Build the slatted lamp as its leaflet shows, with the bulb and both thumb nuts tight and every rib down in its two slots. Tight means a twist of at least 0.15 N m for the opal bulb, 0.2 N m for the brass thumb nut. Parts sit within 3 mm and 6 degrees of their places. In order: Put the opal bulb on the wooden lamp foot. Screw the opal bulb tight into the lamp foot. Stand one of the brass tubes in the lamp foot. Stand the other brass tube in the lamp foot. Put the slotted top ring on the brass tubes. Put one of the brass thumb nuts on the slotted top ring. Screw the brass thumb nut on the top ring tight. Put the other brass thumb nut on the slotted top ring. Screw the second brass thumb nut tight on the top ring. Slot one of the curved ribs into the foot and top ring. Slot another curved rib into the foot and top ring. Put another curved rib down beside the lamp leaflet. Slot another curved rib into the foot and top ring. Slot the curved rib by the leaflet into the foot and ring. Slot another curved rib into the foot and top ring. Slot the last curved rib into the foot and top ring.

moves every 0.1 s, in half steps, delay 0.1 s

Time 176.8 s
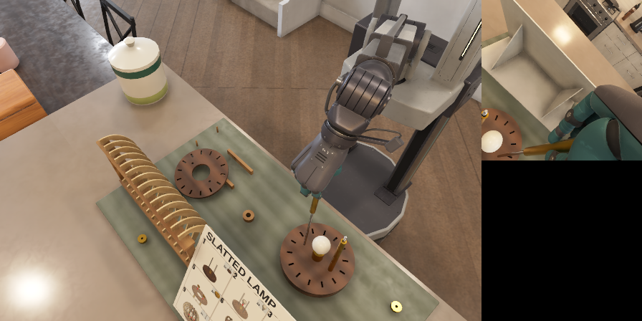C554 R533658345507598517430517431000t516536623i524555621m505546619r492528564l483531556e557615378

R496508502
R496510502
R496500500
R496498500
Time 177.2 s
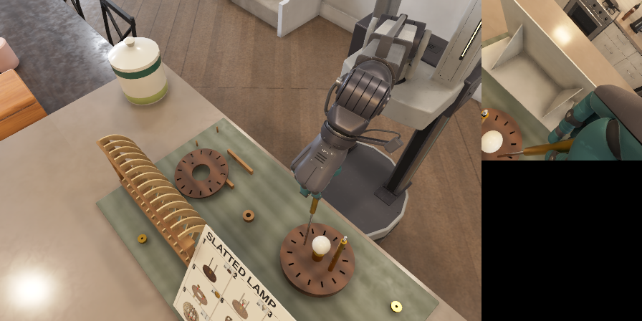C554 R533659345507598517430517431000t516536623i524555621m505546618r492528564l483531556e557615378

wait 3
Rt501513495m500499500
hold
R498500502
hold
R498502502
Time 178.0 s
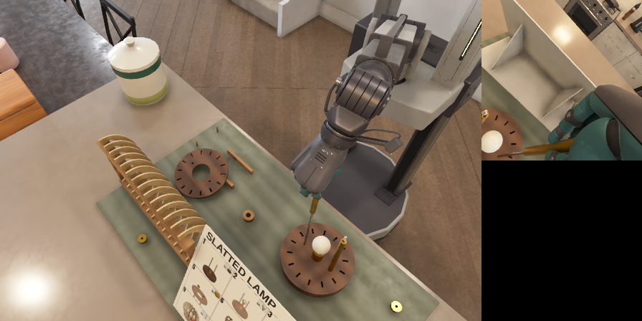C554 R533659345507598517430517431000t516536623i524555621m505546619r492528564l483531556e557615378

R498502502
hold
R498502502
R498504502
hold
R498506502
R498508500
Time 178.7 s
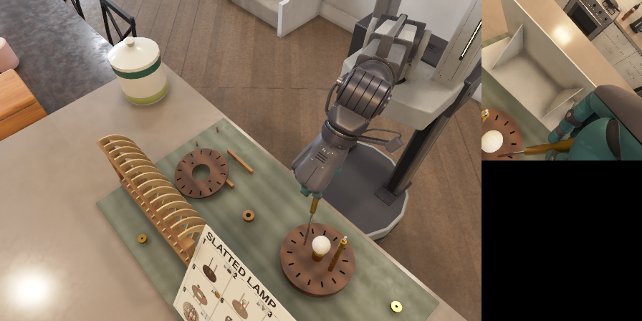C554 R534659345507598517430517431000t516536622i524555621m505546619r492528564l483531556e557615379

R496500500500500500500
R496500502
hold
R498500502
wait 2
R498498502
hold
R500498502498500502500
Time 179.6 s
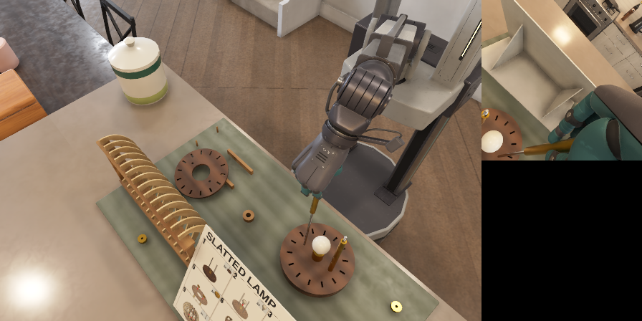C554 R534659345507598517430517431000t516536623i524555621m505546619r492528564l483531556e557615379

R502498504
R503498506498500504500
R504498504498500504500
hold
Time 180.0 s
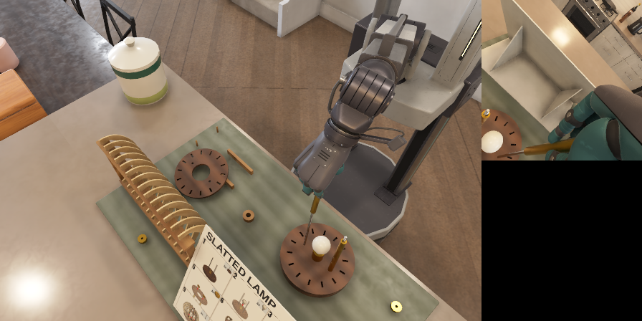C554 R535658346504599515429514431000t516536622i524556621m505546619r492528564l483531556e560616380

hold
R498498502498500500500
hold
hold
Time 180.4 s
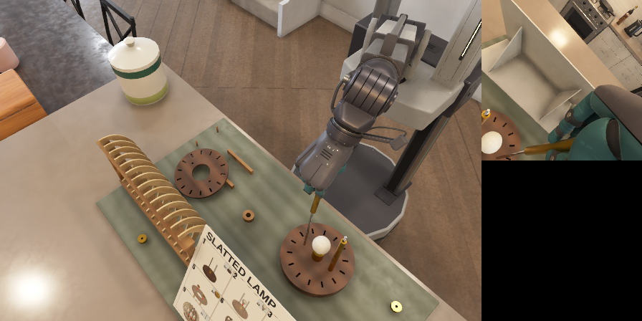C554 R535658346504599514429513431000t516537622i524556621m505546619r492528564l483531556e560616381

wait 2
R498500502
R498502502
R496504502
R496504502
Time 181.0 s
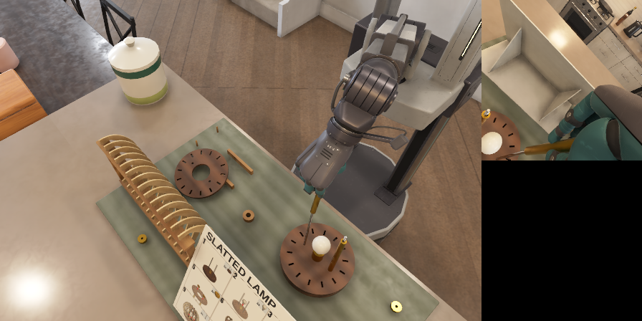C554 R535659346504599514429512430000t516536622i524556621m505546619r492528564l483531556e560616381

R498504502
R498504502
R498504502
hold
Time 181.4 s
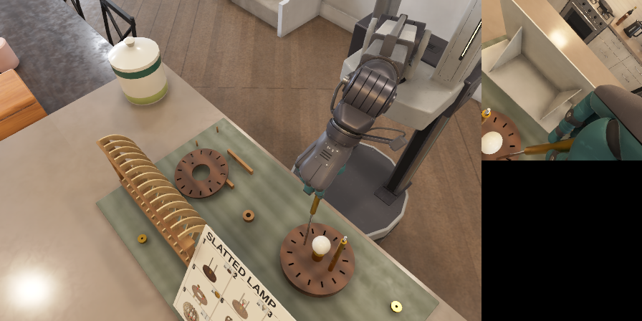C554 R535660346504599514429512430000t516537622i524556621m505546619r492528564l483531556e560617381

hold
hold
R496500502502500498500
R494502499505500494500
R490504495507500493500
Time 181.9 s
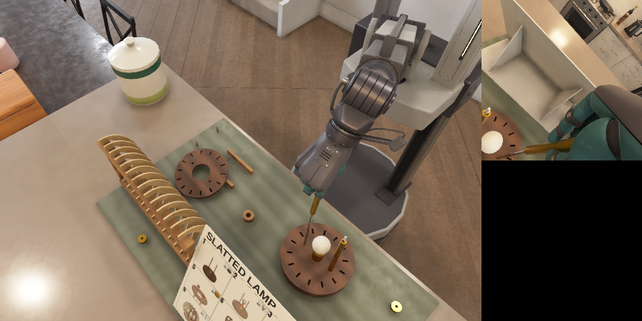C554 R535660346505599515429514431000t516537622i524556621m505546619r492528564l483531556e559617380

R488504495507500493500
R492506497507500495500
R494508499
R496510500
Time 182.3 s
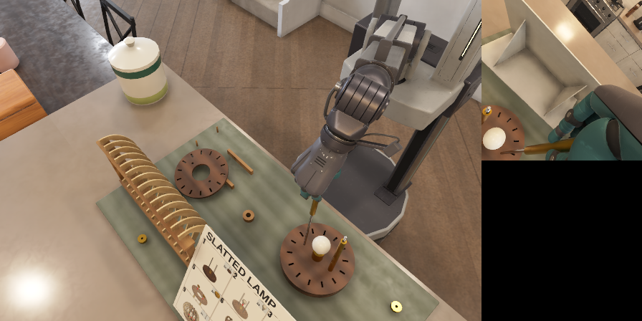C554 R534662345509598519430520431000t516537622i524556621m505546619r492528564l483531556e557617377

R498512502
R498512502
R498510502
R496510500
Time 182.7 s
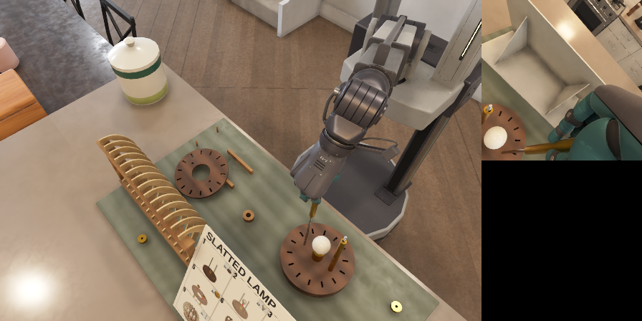C554 R534664345509598519430520431000t516537622i524556621m505546619r492528564l483531556e557619378

R496510500
R498512500
R498512502
R498510502
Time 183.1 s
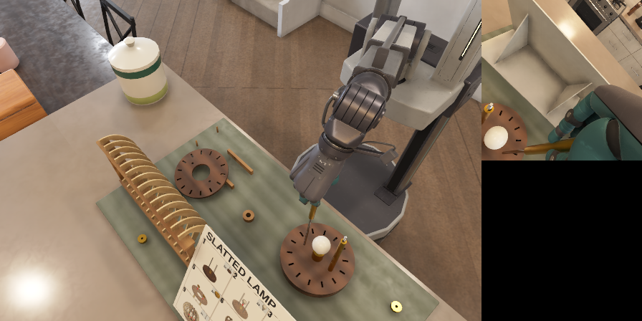C554 R534667345509598519430520431000t516537622i524556621m505546619r492528564l483531556e557622377

R496510502
R498510500t502512496m500497499
R498510500
R498512502
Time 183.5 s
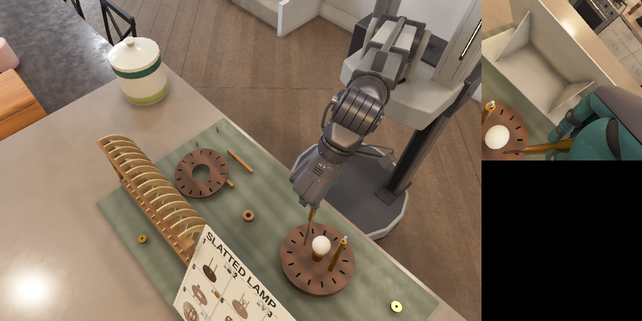C554 R534669345509598519430520431000t516537622i524556621m505546620r492528564l483531556e557624377

R498512502
R498512502
R498512502
R498512502
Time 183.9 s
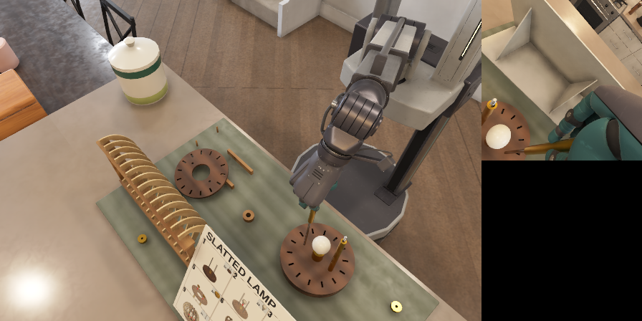C554 R534672345509598519430520431000t516537623i524556621m505546620r492528564l483531556e557626378

R498510500
R498510500
R498510502
R498512502
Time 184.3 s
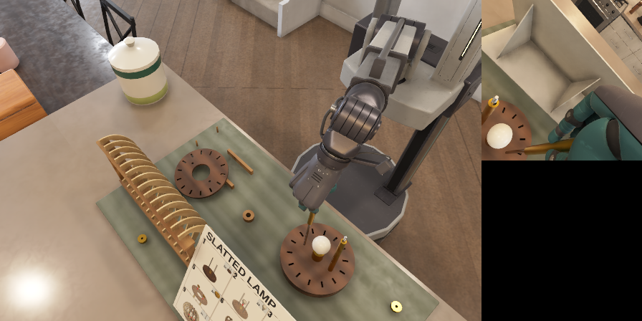C554 R534674345509598519430520431000t516537623i524556621m505546620r492528564l483531556e557628378

R498512500
R498512500
R500510500
R500512500
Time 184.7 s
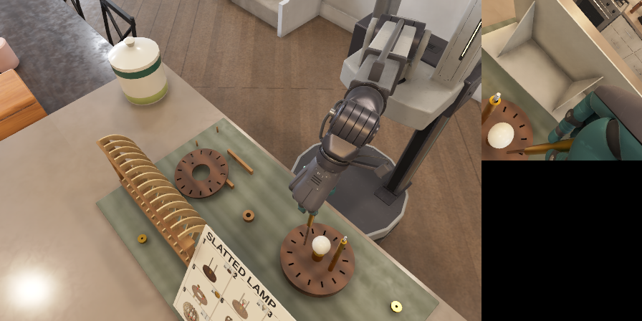C554 R534677345509598519430520431000t516537623i524556621m505546620r492528564l483531556e557630378

R498512500
R498512500
R500512500
R500512500
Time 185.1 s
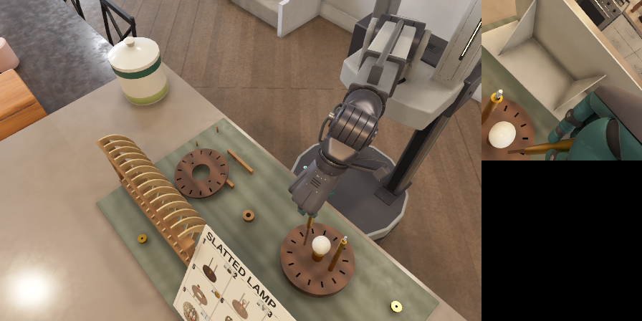C554 R534679345509598519430520431000t516537623i524556621m505546620r492528564l483531556e557632378

R498512500
R498512500
R498512500
R500512500
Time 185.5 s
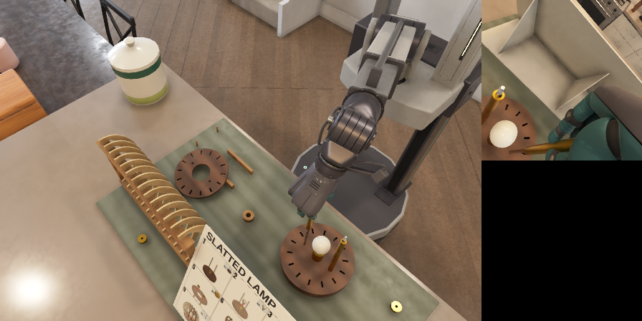C554 R534682345509598519430520431000t516537623i524556621m505546620r492528564l483531556e557635378

R500512500
R498512500
R498512500
R498510502
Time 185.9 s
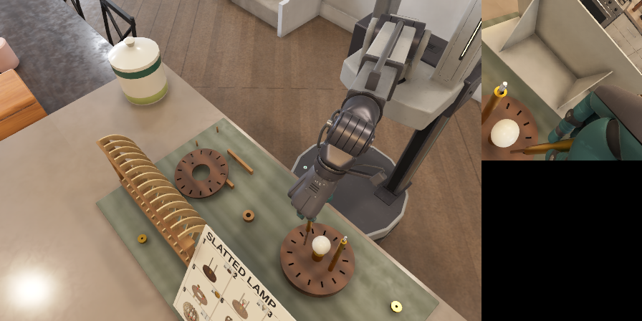C554 R534684345509598519430520431000t516537623i524556621m505546620r492528564l483531556e557637378

R500510502
R498512500
R498512500
R498512500
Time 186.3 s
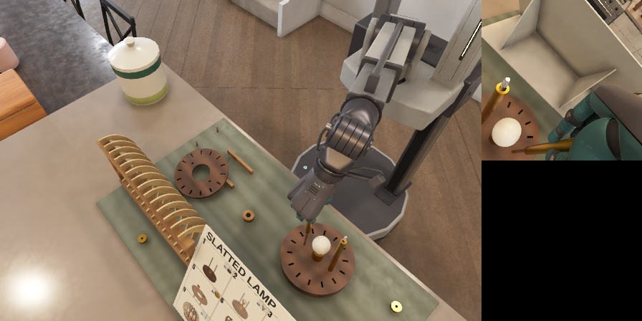C554 R534687345509598519430520431000t516537623i524556621m505546620r492528564l483531556e557639378

R500512502
R500512500
R498512500
R498512500
